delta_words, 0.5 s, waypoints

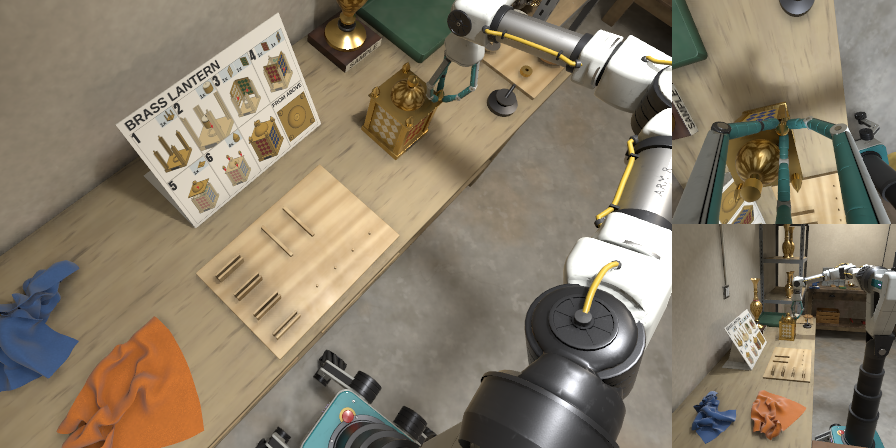R 324 867 680, -1 100 0, 2 0 -100, 13, tips 0 -15 199, 10 5 198, -11 6 199. Base. Camera 1808, 8 93 37, 100 -9 0

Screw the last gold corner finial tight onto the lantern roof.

R left 2 tipnear 1 cw 72 close 13t501514495i486489494m514489494 B500500500
